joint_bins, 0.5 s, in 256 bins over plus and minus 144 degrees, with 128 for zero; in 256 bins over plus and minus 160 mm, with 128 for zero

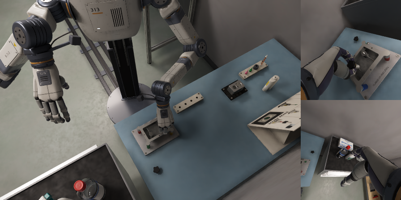R joints 85 32 -45 107 60 -115 53, 544 -154 551, 0 0 -100, 100 0 0, 96, tips 15 -12 123, 21 106 124, 4 106 125, -13 107 122, -28 104 102. L joints 16 33 -41 110 9 -73 47, 502 164 102, 0 0 -100, -100 1 0, 23, tips 15 -28 124, 24 -66 125, 6 -67 125, -10 -42 56, -22 -42 51. Torso joints 859. Base. Camera 907 81 1156, -47 4 -88, 15 99 -4

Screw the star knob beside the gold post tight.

128 128 128 128 128 128 128 255 128 128 128 128 128 128 128 128 128 128 128 128 128 128 128 130 133 126 127 138 136 116 24 126 128 128 128 128 128 128 128 128 128 128 128 128 128 128 128 128 128 128
